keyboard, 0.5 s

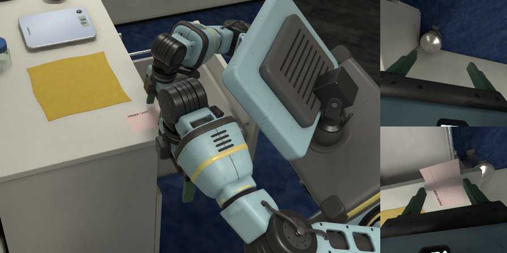R -16 1221 1270, -13 99 -5, 39 1 -92, 81. L 37 994 846, 0 100 0, 37 0 -93, 110. Camera 2064, 5 71 70, 100 -6 0

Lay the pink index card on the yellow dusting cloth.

R> d22 f15 w8 i1 q1 l2 z11
